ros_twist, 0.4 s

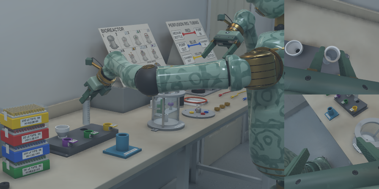R 377 -125 315, 27 71 -65, 92 -40 -5, 110. L 753 207 153, 69 -1 -72, -1 -100 0, 32. Base. Camera -327 1519 566, 52 -82 -23, -84 -54 2

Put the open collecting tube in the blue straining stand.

right_twist: {linear: {x: 0.000, y: 0.000, z: 0.000}, angular: {x: 0.00, y: 0.00, z: 0.00}}
right_gripper: {position: 0.110}
left_twist: {linear: {x: -0.204, y: 0.059, z: 0.047}, angular: {x: 0.00, y: 0.00, z: 0.00}}
left_gripper: {position: 0.022}
cmd_vel: {linear: {x: 0.000, y: 0.000}, angular: {z: 0.000}}
